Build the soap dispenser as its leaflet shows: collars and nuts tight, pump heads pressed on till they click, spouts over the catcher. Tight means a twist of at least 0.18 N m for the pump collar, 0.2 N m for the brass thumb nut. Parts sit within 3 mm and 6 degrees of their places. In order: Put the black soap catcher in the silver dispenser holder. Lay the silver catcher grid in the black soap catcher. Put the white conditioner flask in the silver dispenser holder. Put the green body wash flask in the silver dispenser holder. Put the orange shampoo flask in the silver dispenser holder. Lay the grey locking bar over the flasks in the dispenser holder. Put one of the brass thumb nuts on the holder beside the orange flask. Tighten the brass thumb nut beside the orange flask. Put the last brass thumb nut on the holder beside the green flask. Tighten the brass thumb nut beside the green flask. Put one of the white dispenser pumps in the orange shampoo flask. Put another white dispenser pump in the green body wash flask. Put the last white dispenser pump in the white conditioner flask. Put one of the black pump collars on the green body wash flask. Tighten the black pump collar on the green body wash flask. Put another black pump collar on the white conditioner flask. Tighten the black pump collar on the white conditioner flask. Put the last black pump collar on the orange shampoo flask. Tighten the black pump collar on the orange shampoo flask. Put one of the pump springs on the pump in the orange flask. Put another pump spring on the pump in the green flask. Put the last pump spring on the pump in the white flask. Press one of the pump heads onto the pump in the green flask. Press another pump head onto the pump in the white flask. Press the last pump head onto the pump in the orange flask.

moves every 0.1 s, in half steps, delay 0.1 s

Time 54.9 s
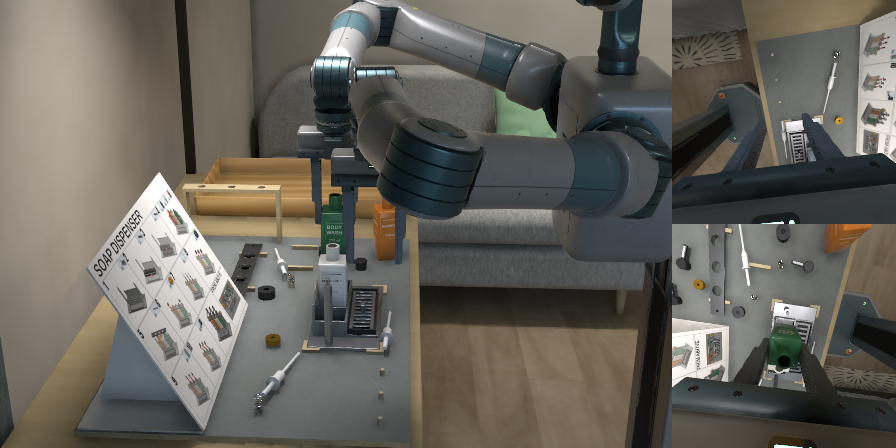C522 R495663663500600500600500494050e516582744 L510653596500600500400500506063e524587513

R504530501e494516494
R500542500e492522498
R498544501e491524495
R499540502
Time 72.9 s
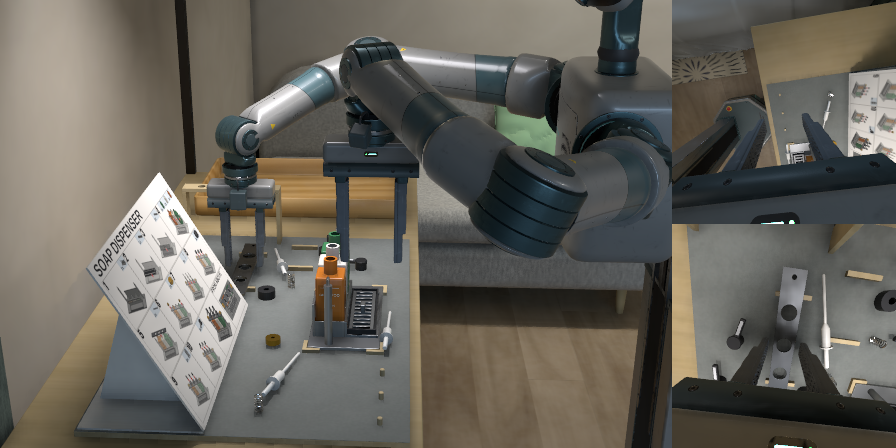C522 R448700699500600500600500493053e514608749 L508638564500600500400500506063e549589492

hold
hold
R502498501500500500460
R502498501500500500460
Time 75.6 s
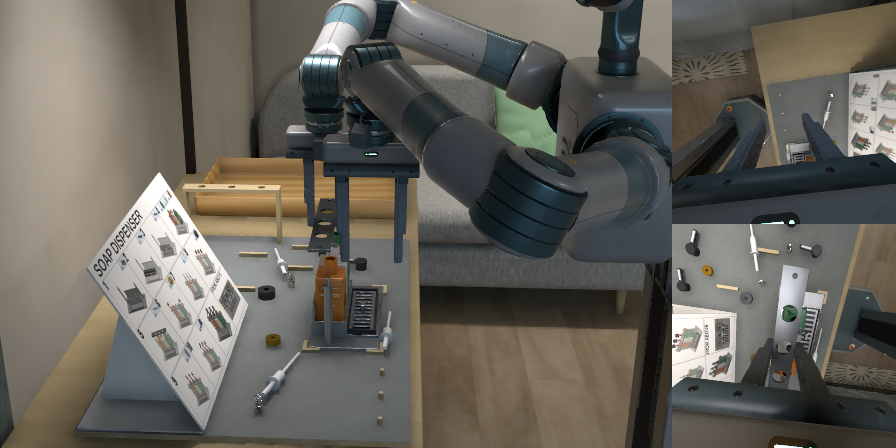C522 R492659651499600500600501493037e513576731 L508638564500600501400500506063e549589492

R511530493
R504528501
R502522501
R502514501
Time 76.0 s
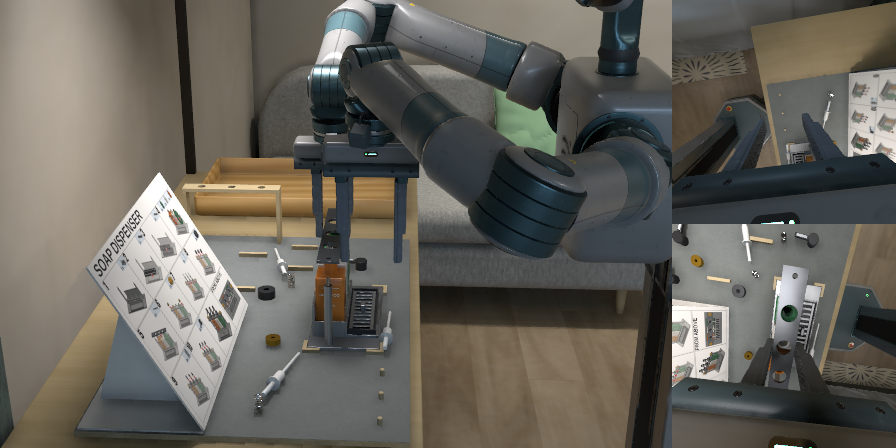C522 R494664649500600500600500493037e512578730 L508638564500600500400500506063e548589492

hold
hold
hold
hold
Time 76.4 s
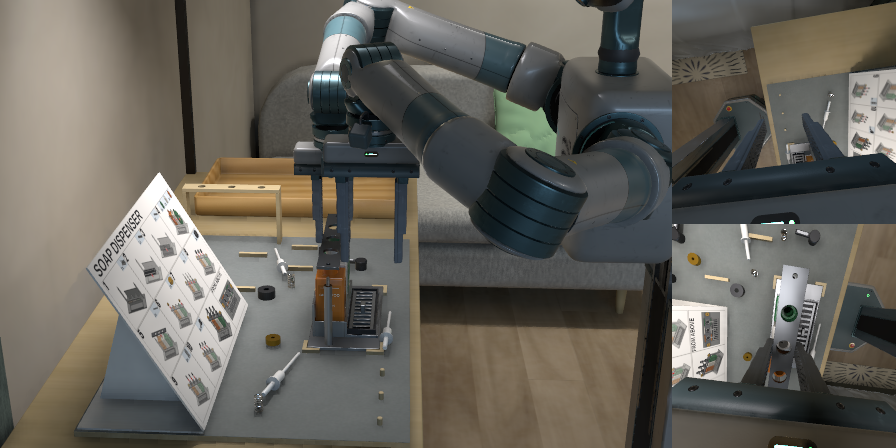C522 R494666649500600500600500493037e512579730 L508638564500600501400500506063e549589492

R503500505498500501500
R503502505496500501500
R503508505
R503510503
R501512502
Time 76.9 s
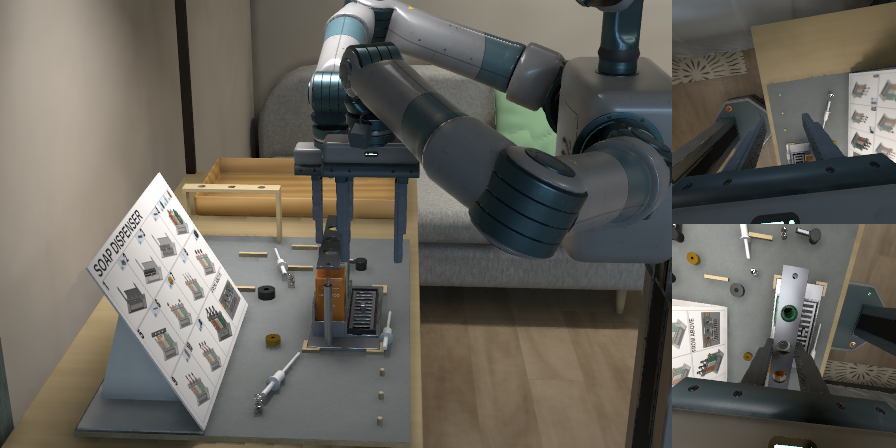C522 R494666649500600498600500493037e512580731 L508638564500600501400500506063e549589492

R501512502
R501510502
R501508502
hold
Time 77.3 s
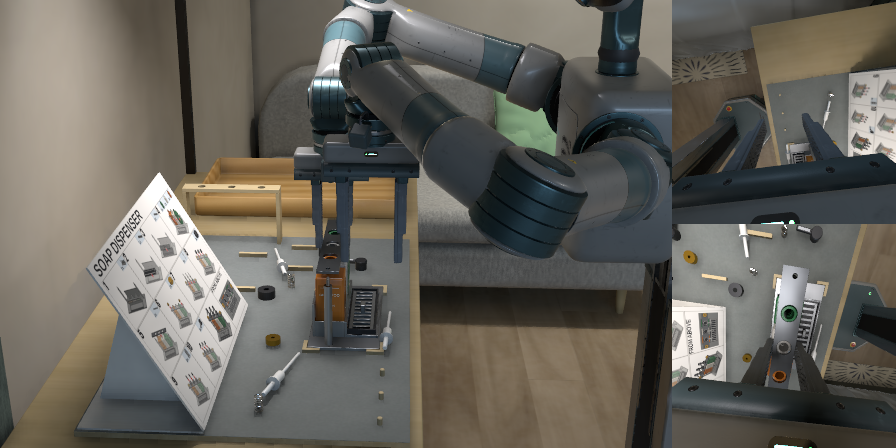C522 R494669649500600498600500493037e511582731 L508638564500600501400500506063e549589492

hold
hold
R504498501
hold
hold
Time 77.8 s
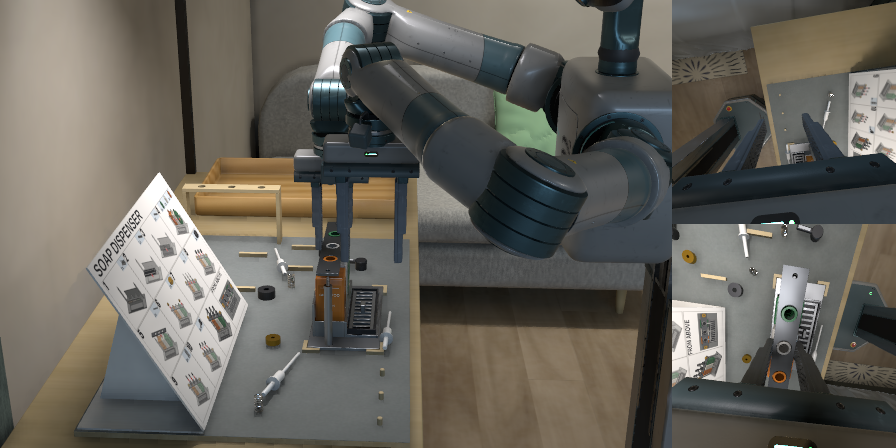C522 R494669649500600498600500493037e511582731 L508638564500600500400500506063e549589492

R502500501
R502502501502500501500
R502504501
R504506501
R504510501
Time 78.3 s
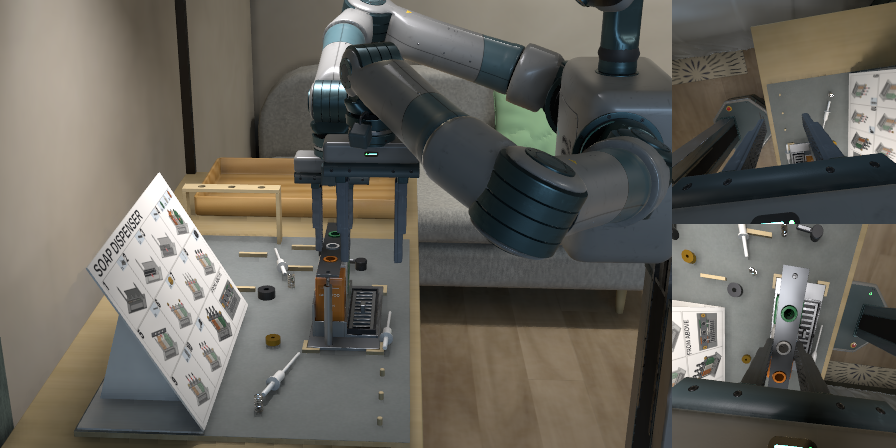C522 R494670649500600499600500493037e511582730 L508638564500600500400500506063e549589492

R504512501
hold
hold
hold
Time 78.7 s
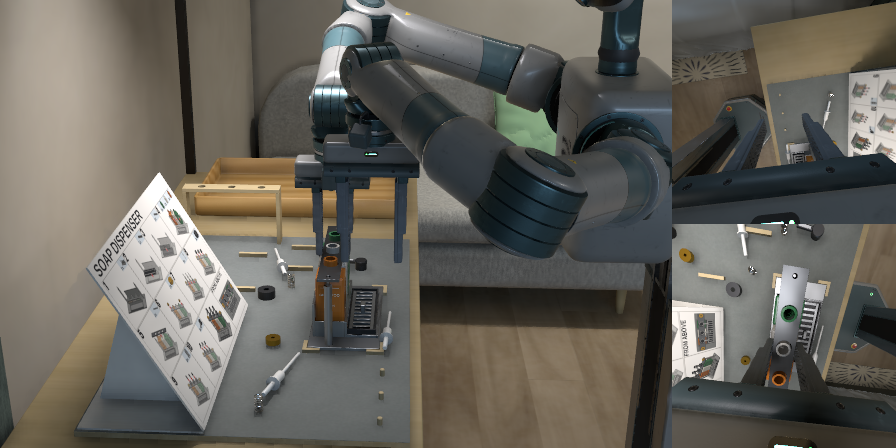C522 R494672649500600499600500493037e511583730 L508638564500600500400500506063e549589492

hold
R503506503
R503512503
R503514503
R501512502
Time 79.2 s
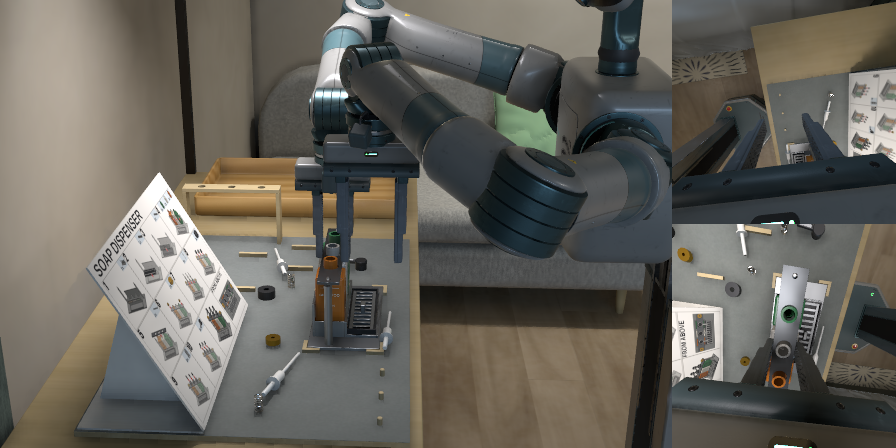C522 R494673649499600499600500493037e511584730 L508638564500600500400500506063e549589492

hold
hold
hold
hold
R502502501498500499514
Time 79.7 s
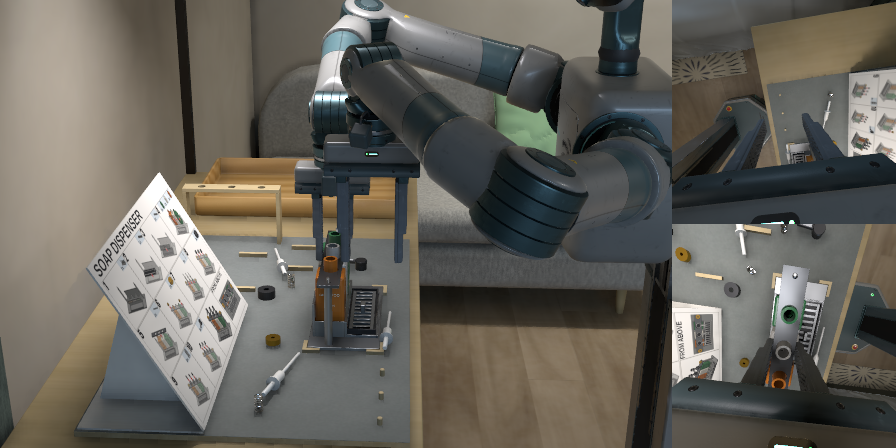C522 R494674649500600500600500493037e510585730 L508638564500600501400500506063e549589492

R504502501500500500512
hold
hold
hold
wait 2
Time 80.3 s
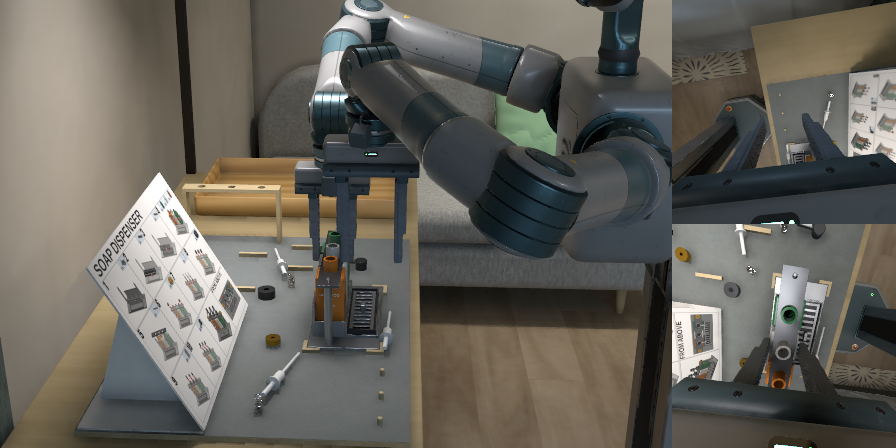C522 R494675649500600500600500493049e510585730 L508638564500600500400500506063e549589492

hold
R501488502
R501468502e506482502
R499446504498490499500e511470505
R496432505498474499500
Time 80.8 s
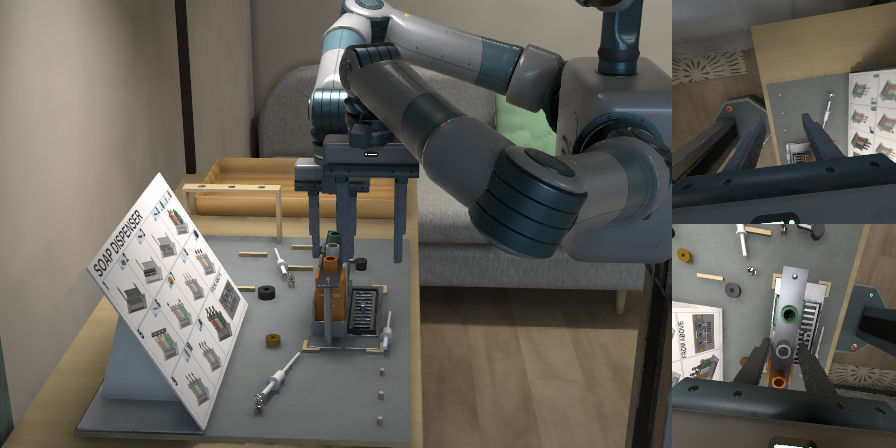C522 R494672649500600500600500493049e510584730 L508638564500600501400500506063e549589492

R480440517500454500503 L499504510500496500503
R453464536500438500500 L488516526500490500500
R422492556500424500496 L471534546500478500494
R401518570500416500500 L454552570500468500500
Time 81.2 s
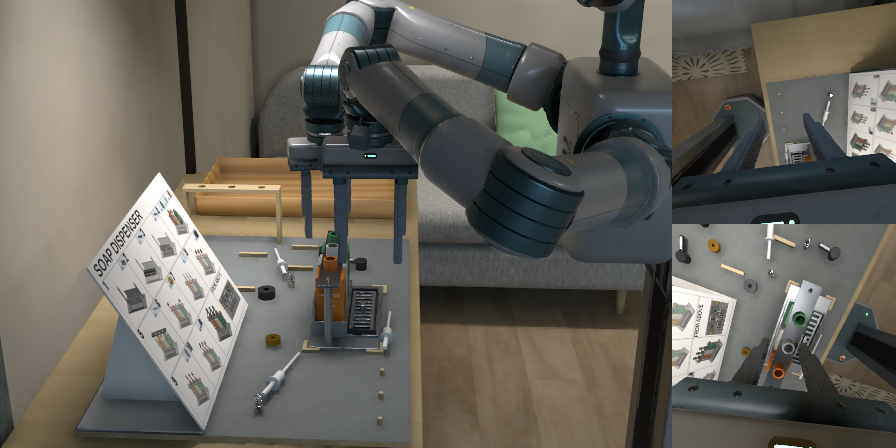C522 R489664652500600499598500519050e512580732 L507639566500600501400500503066e547589493

R391530576500412500500 L442564587500458500490
R388536579500412500500 L437572596500454500500
R388538579499412502497e493552515 L437574598499452502500
R388538581501410502500 L439576598499452502497
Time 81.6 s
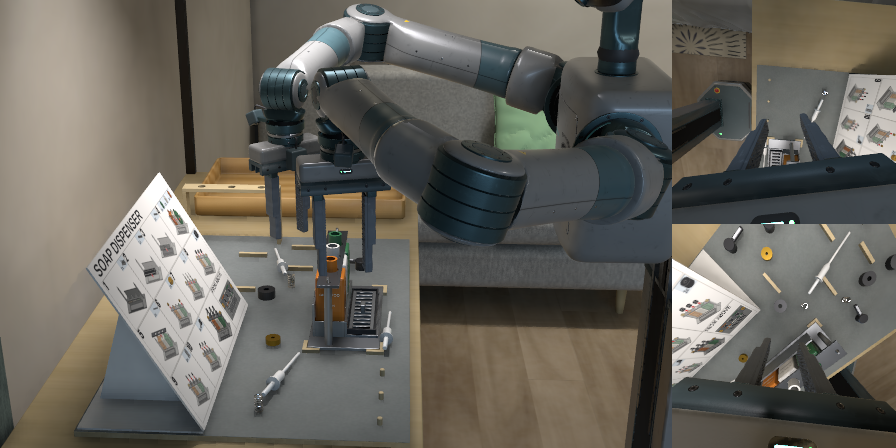C522 R471668664501600499578500563044e512589738 L498650579501600500402501480056e535590501

R388536581501410502500 L438576600501452502494e415518587
R386536580501410502500 L438578600501450502500e420518591
R386538578499410502497 L436578600501450502497e423524594
R389538577499410504500 L436576600501450502500
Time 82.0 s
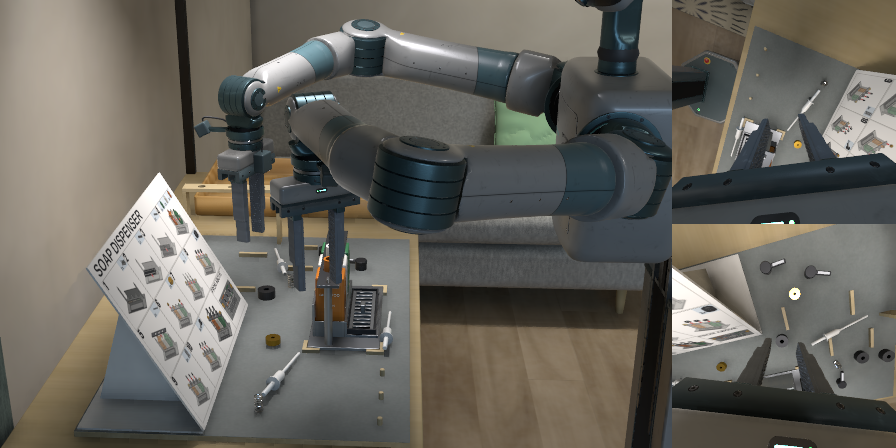C522 R450676678502600499531500595041e510599738 L486664597501600500413501451047e518593519

R404542567499416504500 L436574600501450502496
R429548549501428504500 L436574600501452502500
R456552528501444502500 L437574596501452502500
R479556514501464502500 L442574589501456502500
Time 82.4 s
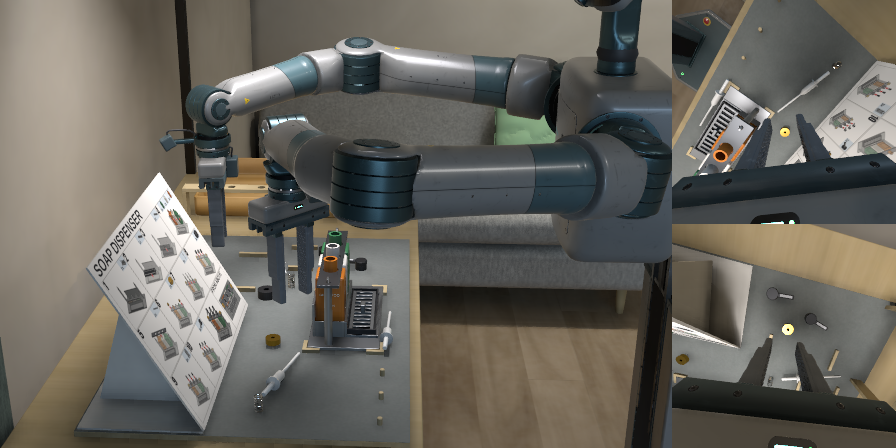C522 R436683687502600499489501599041e507607733 L475677613501600500430501429043e507599535

R493546504501480502500 L451570573499462502497
L465562552499472502500
L480546532
L493526515501492504500
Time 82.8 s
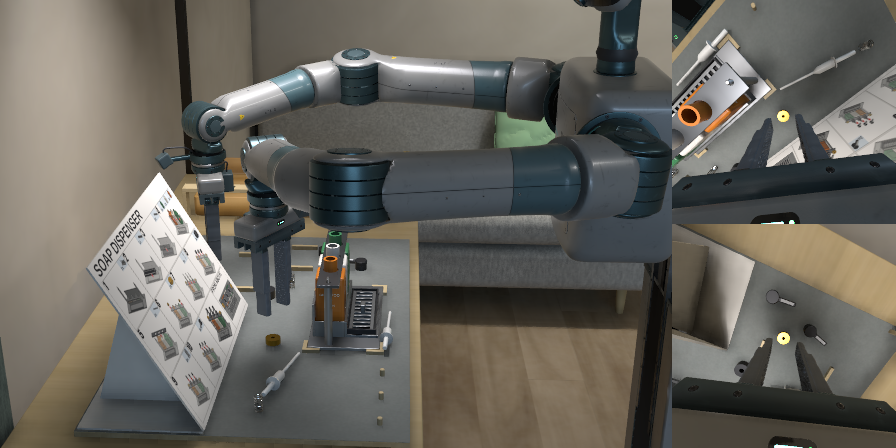C522 R435689688501600500480501598041e507610732 L468688623501600500443500418040e502606546

hold
hold
hold
hold
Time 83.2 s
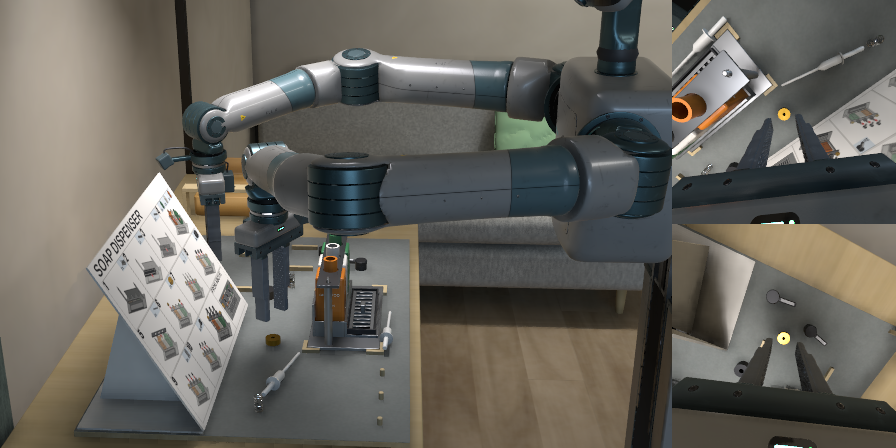C522 R435689688501600500480500598041e507610732 L468689624499600500445500417040e501606547

hold
hold
R503498497 L501498498
hold
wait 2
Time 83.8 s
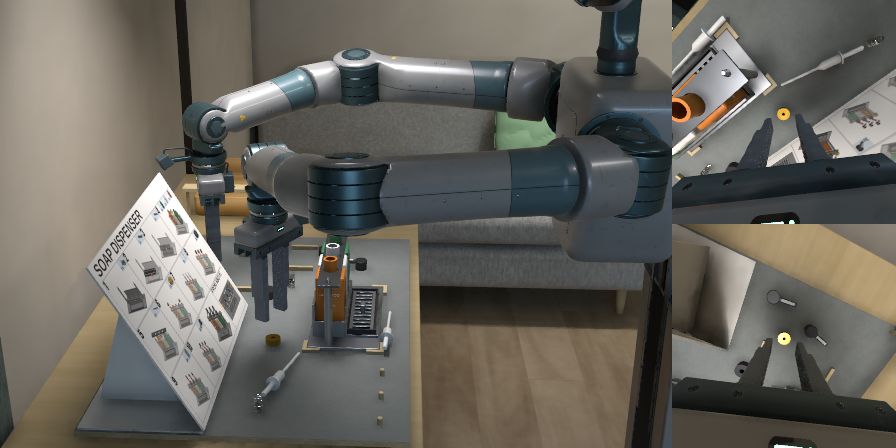C522 R435689687501600500480500598041e507610732 L467689623499600500445500417040e501606547

hold
L504516501
L504534501501500498500
L506554502
L504560499
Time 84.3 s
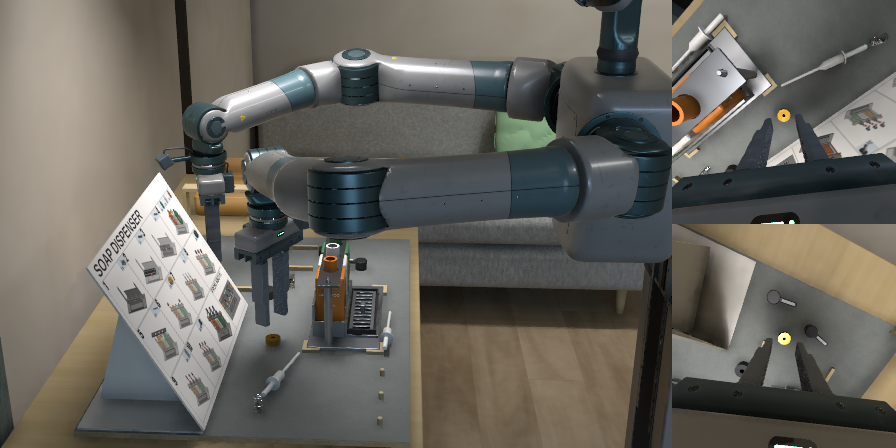C522 R435689687501600500480500598041e507610732 L468694624500600500445500417040e501609547

L504556499e495528509
L502548499e497524510
L502528501e498514508
L502514501e498510506
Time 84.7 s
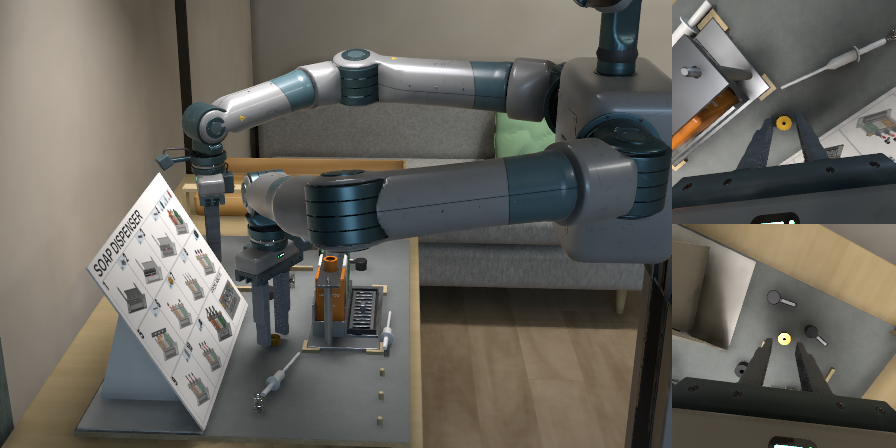C522 R435690687501600500480500598041e507610732 L468702624501600500445500417040e501613548

Le498510506
hold
hold
L502498499499500502460
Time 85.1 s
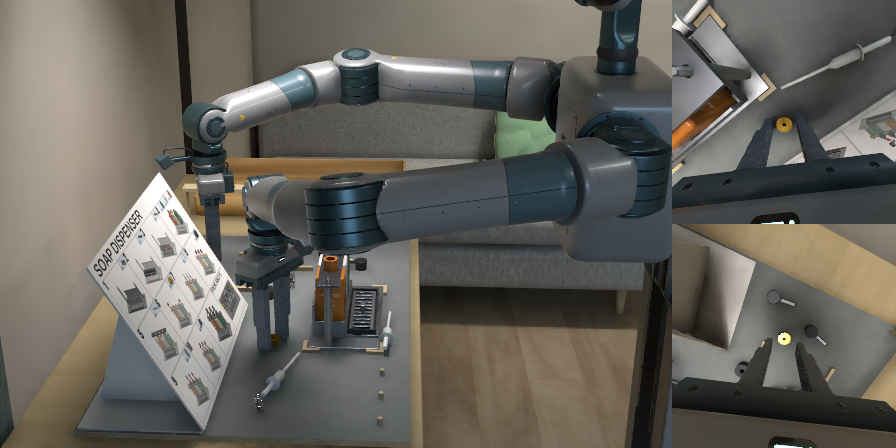C522 R435689687501600500480500598041e507610732 L468703624500600500445500417040e501614548

hold
hold
L502498501500500500500
hold
hold
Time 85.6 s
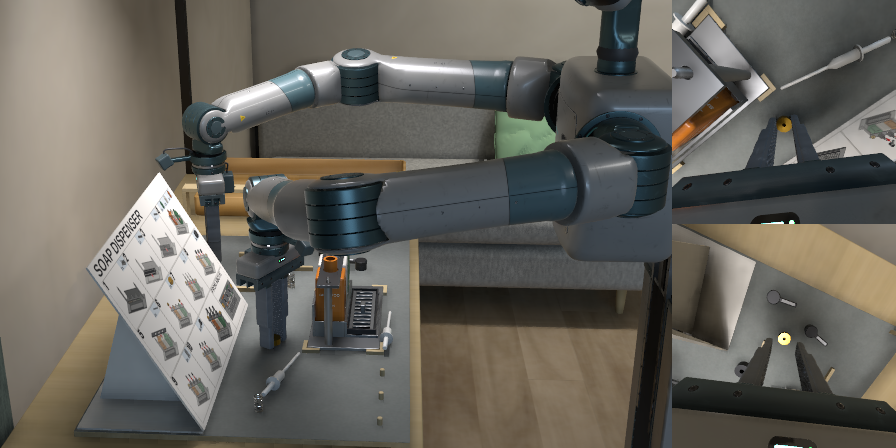C522 R435690687501600500480500598041e507610732 L468703623500600500445500417025e501614548

hold
L502476501500498500500
L504454501500492500500
L502430501500470500500
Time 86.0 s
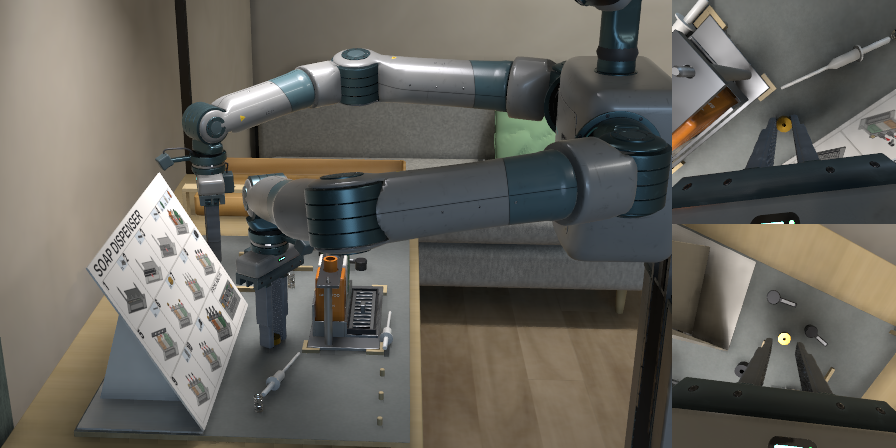C522 R435690687501600500480500598041e507610732 L468700624500600500446500416025e501612548

L504420501500444500500
L504414501500424500500
L508416500500414500500
L517420499500412500500e505450497
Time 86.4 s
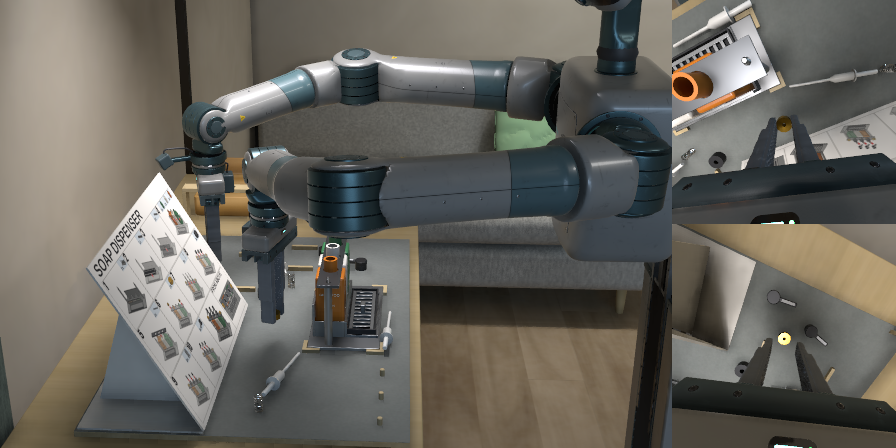C522 R435689687501600500480500598041e507610732 L468689624500600500473500404025e501607547

L528424498500412500500e509448492
L537428497500412500500
L544430494500410500500
L550434494501410498500
